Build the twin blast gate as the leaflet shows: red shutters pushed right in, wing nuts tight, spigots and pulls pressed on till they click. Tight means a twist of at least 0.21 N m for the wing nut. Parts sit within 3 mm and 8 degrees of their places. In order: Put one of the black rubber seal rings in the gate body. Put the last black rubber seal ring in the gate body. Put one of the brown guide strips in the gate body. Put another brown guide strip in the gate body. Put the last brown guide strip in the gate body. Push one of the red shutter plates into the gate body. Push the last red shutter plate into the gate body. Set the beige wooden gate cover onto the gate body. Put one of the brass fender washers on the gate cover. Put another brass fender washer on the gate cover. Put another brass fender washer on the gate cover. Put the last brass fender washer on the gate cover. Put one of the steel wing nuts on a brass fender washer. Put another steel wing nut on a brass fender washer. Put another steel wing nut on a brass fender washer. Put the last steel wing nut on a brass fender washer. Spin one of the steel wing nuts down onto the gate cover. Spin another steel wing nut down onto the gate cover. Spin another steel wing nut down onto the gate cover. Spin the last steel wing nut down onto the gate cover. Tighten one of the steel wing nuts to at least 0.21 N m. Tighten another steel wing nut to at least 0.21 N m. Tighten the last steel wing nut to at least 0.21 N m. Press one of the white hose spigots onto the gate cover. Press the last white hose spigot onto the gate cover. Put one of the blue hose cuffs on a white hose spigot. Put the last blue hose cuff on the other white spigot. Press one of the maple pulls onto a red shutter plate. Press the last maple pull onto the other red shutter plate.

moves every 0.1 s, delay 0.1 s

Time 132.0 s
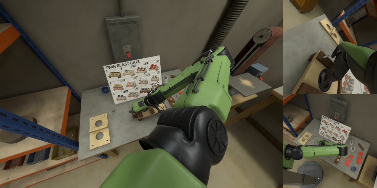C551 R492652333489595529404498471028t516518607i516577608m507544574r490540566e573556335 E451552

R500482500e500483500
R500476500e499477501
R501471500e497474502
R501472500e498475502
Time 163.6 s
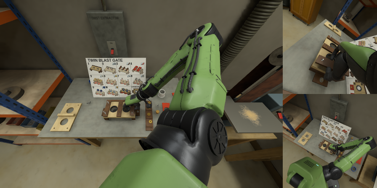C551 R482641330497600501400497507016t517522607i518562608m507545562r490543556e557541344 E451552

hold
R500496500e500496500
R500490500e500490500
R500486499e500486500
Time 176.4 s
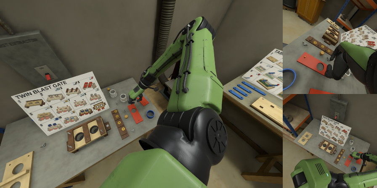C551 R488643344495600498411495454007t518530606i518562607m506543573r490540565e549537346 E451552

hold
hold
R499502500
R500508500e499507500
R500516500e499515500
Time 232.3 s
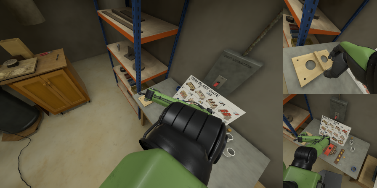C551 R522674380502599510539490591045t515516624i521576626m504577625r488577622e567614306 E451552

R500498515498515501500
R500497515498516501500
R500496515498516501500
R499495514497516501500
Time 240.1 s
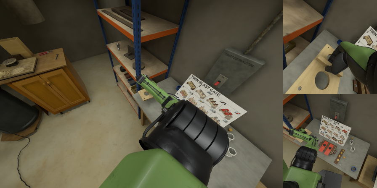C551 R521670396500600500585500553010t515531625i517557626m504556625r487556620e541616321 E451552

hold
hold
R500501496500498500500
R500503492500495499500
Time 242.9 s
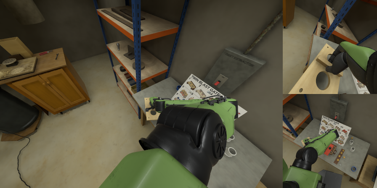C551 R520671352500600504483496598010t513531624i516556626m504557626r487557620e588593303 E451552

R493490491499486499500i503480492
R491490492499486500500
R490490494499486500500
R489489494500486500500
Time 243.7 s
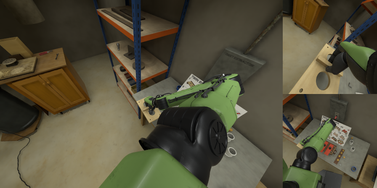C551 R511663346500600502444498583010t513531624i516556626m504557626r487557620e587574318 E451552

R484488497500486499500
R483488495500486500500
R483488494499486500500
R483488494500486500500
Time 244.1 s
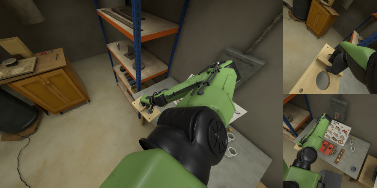C551 R505658345500600502430498571010t513531624i516556626m504557626r487557620e582566327 E451552

R483488495500486500500
R482488495500486500500
R482488495500486500500
R482488495500486500500
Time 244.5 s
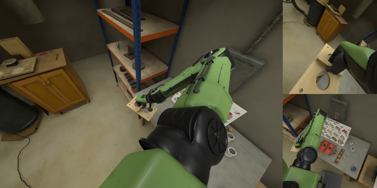C551 R497653342499600502415498553010t513531624i516556626m504557626r487557620e574557334 E451552

R481487495500486500500
R480485495500486499500
R481485495500487499500
R483486496500488500500
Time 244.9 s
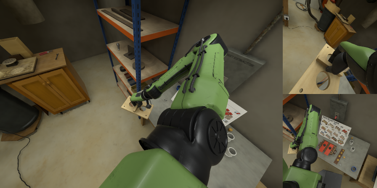C551 R489647340500600502406499534010t513531624i516556626m504557626r487557620e564548341 E451552

R488490497500491500500
R493493497500494499500
R497496498500497500500
hold
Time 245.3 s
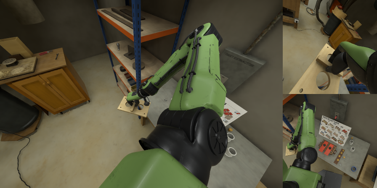C551 R485644339500600502403500523010t513531624i516556626m504557626r487557620e556541344 E451552

R500500500500500500500
hold
hold
hold
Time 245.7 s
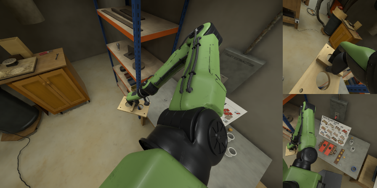C551 R484643339500600502403500522010t513531624i516556626m504557626r487557620e556540344 E451552

B500500495
R500499499 B500500485
B500500472
B500500461
B500500451
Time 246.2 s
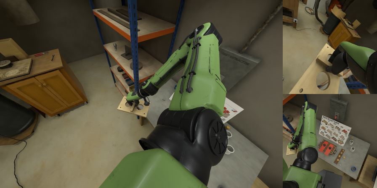C551 R484643339500600502403500523010t513531624i516556626m504557626r487557620e557541344 E451552

R501500500 B500500442
B500500435
B500500430
B500500425
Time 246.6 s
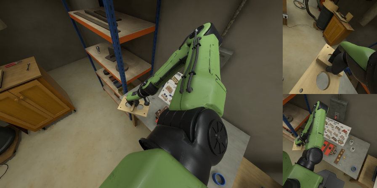C551 R484643339500600502403500522010t513531624i516556626m504557626r487557620e559541343 E451552

B500500421
B500500420
B500500419
B500500422
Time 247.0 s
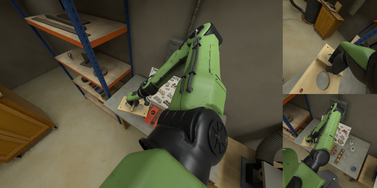C551 R484644339500600502403500522010t513531624i516556626m504557626r487557620e556541344 E451552

B500500426
B500500432
B500500438
B500500446
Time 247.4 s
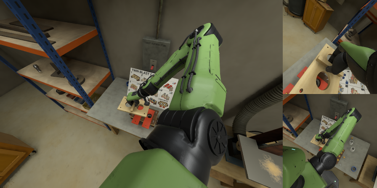C551 R484644339500600502403500522010t513531624i516556626m504557626r487557620e556541344 E451552

B500500455
B500500465
B500500477
B500500488
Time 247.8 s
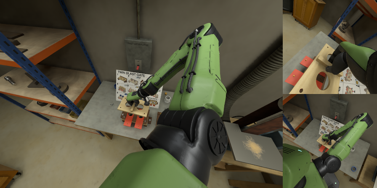C551 R484643339500600502403500522010t513531624i516556626m504557626r487557620e556541344 E451552

R498499499
hold
R499499500
hold
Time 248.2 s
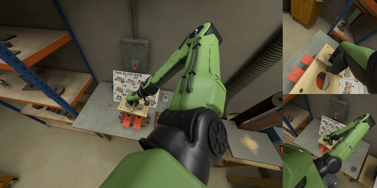C551 R484643339500600502403500522010t513531624i516556626m504557626r487557620e556541344 E451552

hold
hold
R498498499501497500500
R496496497501494501500
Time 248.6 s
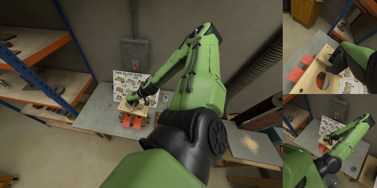C551 R484643339500600502403500522010t513531624i516556626m504557626r487557620e556540344 E451552

R495495497501493502500
R496496497501494502500
R498497498501496501500i504482492r499500500
R499499499500498500500
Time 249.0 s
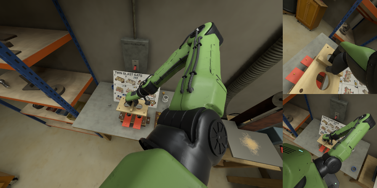C551 R483642338498600503401497514010t513531624i516556626m504557626r487557620e557540344 E451552

Rt503522492i502483493
Ri497490496r501498499
Rt503524492i496493498r501497499
R500499500i497490496
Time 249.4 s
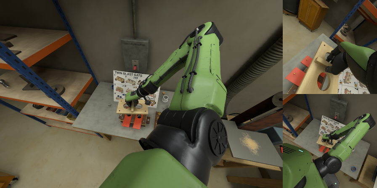C551 R482642338498600503401497512011t514530625i523554626m504557626r486559621e556540344 E451552

Ri498487495
Rt501521493i498484494
hold
R500503499e500504500
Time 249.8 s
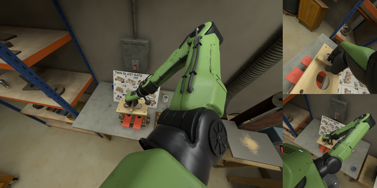C551 R482642338498600503401497512011t515532624i522557627m503558626r487558621e556540344 E451552

R500510499e500511500
R500519500e500518500
R499525500e500523500
R499527500e501524500
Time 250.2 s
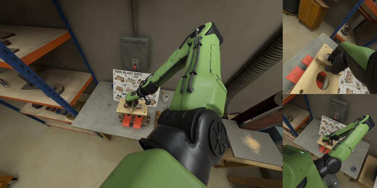C551 R483642338498600503401497512011t515532624i521557627m503558626r487558621e557542344 E451552

R498526500e501523500
R497526499e500523500
R497524499e500522500
R497524499t501521493i499483493m500494497e500522500
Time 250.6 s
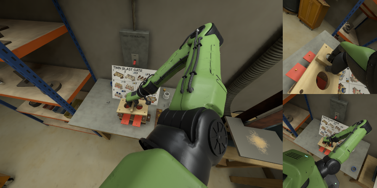C551 R483643338498600503401498512011t515532624i521557627m503558626r487558621e557541344 E451552

R497524499e500522500
R497522500e499521500
R497516500e498517501
R498507499
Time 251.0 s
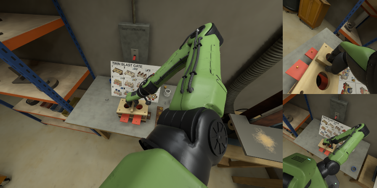C551 R483642338498600503401497512011t515531625i522556626m503557626r487558621e557541344 E451552

R499501499
hold
hold
hold
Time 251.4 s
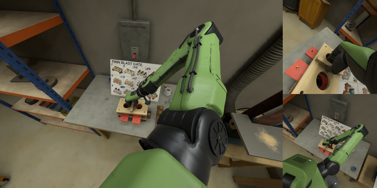C551 R482642338498600503401497512011t515531625i522556626m503557626r487558621e556540344 E451552

hold
Rt501519494i499486495m501496498
Rt500517494i499487495m501497498
Rt500516496i499488496m501497499
Rt500515496i498489496
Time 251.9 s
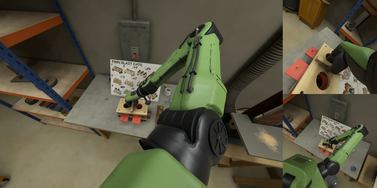C551 R482642338498600503401497512011t515531625i522556627m503558626r487558621e556540344 E451552

Rt500514496
Ri498490496
Rt500514496r500499500
hold
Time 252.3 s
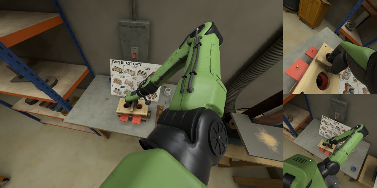C551 R482642338498600503401497512011t514530625i521556626m504558626r487558621e556540344 E451552

Rt501513496
Rr501498499
hold
Rm500498499
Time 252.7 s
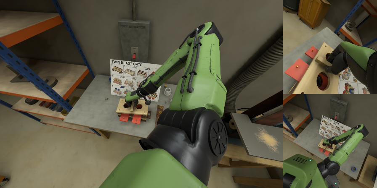C551 R482642338498600503401497512011t514530625i521556626m504557626r487558621e556540344 E451552

hold
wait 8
R499499500501502500500
R499498500502503500500
R499498500502503500500
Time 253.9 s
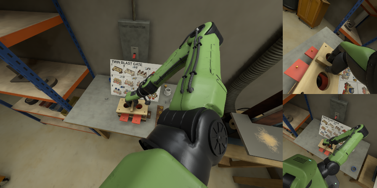C551 R482641338498600504401497514012t514530625i521556626m503558626r488558621e556540344 E451552

R500498500502503500500
R500497500502503500500
R499497499501503500500
R499496499501503500500
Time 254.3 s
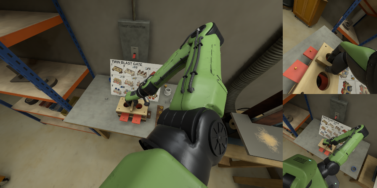C551 R482640338498600507402497518012t514530625i521556626m503558626r488558621e557540344 E451552

R499496499502503499500
hold
hold
hold
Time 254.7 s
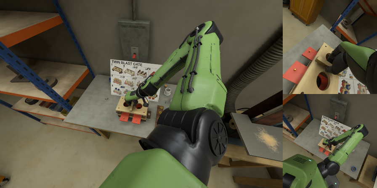C551 R482640338499600509402497521012t514530625i521556626m503558626r488558621e556539344 E451552

R500500500t502513497r500499500
hold
hold
hold
R499503500e502505499
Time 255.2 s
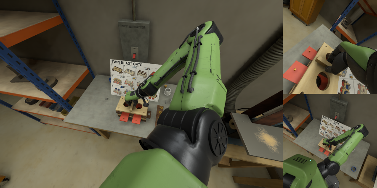C551 R482640338499600509402497521012t515530625i521556626m503557626r487558621e556539344 E451552

R500508500e502510499
R500508500e500510500
R499504499500500500500e500505500
hold
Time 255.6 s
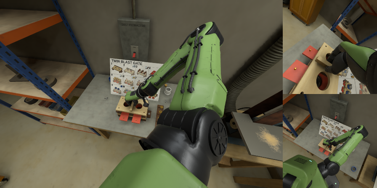C551 R482640338499600509402497521012t515530625i521556626m503557626r487558621e557540344 E451552

hold
hold
hold
R500500501
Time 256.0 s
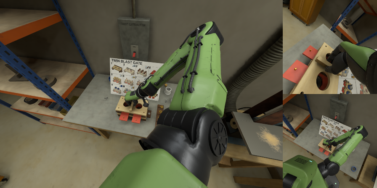C551 R482639338499600509402497521012t515530625i521556626m503557626r487558621e557540344 E451552

R501501501
hold
hold
R500499500500499500500
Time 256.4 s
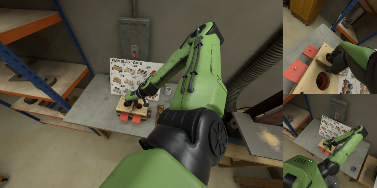C551 R482640339499600509402497521012t515530625i521556626m503557626r487558621e557540344 E451552

hold
hold
R499500499
hold
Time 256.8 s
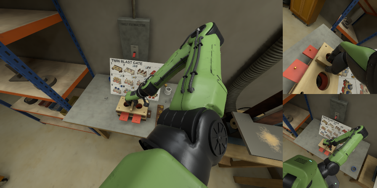C551 R482640339499600509402497520012t515530625i521556626m503557626r487558621e557540344 E451552

hold
hold
R500502500
R500504500e500505500
R500504499e500505500
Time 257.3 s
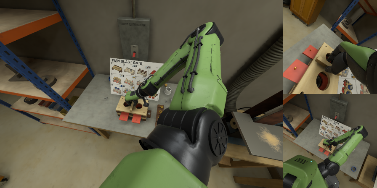C551 R482640339499600509402497520012t515530625i521556626m503557626r487558621e557540344 E451552

hold
hold
hold
R500502500e499502500
R500508500e499508500
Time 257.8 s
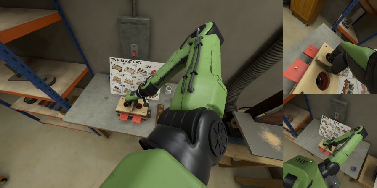C551 R482640338499600509402497520012t515530625i521556626m503557626r487558621e557540344 E451552

R499513500e499514500
R499514500e499514500
R499508500e499509500
hold
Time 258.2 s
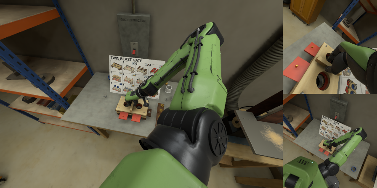C551 R482640339499600509402497520012t515530625i521556626m503557626r487558621e557540343 E451552

hold
hold
hold
hold
R500501500
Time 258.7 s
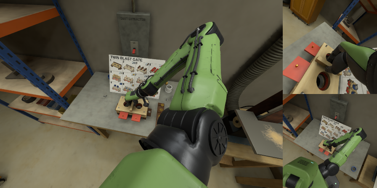C551 R482640339499600509402497520012t514530625i521556626m503557626r487558621e557540344 E451552

R500502500t503513497r500498499
hold
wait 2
Rt502510498i500494498m500499500r500499500
Rt501503500i500498500m500499500r500499500
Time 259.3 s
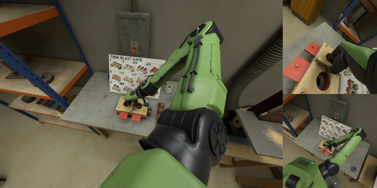C551 R482640339499600509402497520012t515529625i521556626m503557626r487557621e556540344 E451552

Rt500499500i500501500m500501500r500501500
Rt500498500i500502500m500503500r500503500
Rt500497500i500504500m500504500r500504500
Rt500496500i500505500m500506500r500505500
Rt500488499i500515500m500513500r500513500
Rt501485499i500515499m500513500r500513500
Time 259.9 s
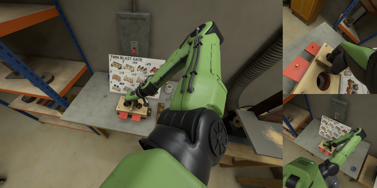C551 R482640339499600509402497520017t514528625i521559626m503560626r487561621e556540344 E451552

Rt501494499i500513499
Rt501500500i500507499
Rt500504500i500502500
Rr500501501
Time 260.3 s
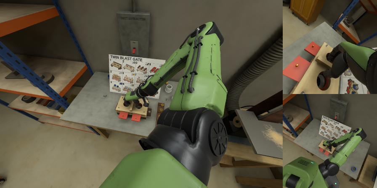C551 R482640339499600509402497520043t515517624i521575625m503574626r487574621e557540344 E451552

Ri500499500
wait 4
R500495500e501495500
R500486500e501487500
R500478499e500479500
